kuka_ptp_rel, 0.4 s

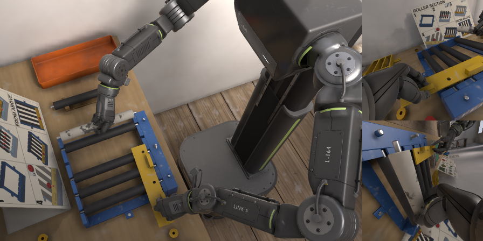R joints 23 22 -34 85 50 -46 -81, 574 -99 905, 62 -6 -78, 4 100 -5, 24, tips 12 20 104, 21 57 106, 6 58 105, -8 35 48, -18 34 43. L joints 65 59 -115 103 -1 -22 119, 467 209 884, 0 -41 -91, -100 0 0, 7, tips 12 -28 104, 20 -47 106, 5 -49 106, -8 -36 47, -19 -35 42. Torso joints 866. Base. Camera 601 460 1905, -25 -41 -88, -91 41 7

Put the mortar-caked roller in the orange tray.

R: PTP_REL {A1 -2.52, A2 8.89, A3 4.12, A4 -0.65, A5 8.09, A6 0.51, A7 -7.22}
R: GRIP(9.1)
R: SET_thumb({thumb_x 0.3, thumb_y 1.6, thumb_z -1.4})
R: SET_index({index_x 0.1, index_y -0.4, index_z 0.2})
R: SET_ring({ring_x -0.9, ring_y 0.7, ring_z -0.6})
R: SET_little({little_x -0.4, little_y 1.2, little_z -1.2})
L: PTP_REL {A1 -0.13, A2 -0.05, A3 0.08, A4 -0.09, A5 -0.11, A6 0.01, A7 0.06}
L: GRIP(0.0)
L: SET_thumb({thumb_x 0.0, thumb_y 1.1, thumb_z 0.0})
L: SET_middle({middle_x 0.2, middle_y -1.2, middle_z 0.3})
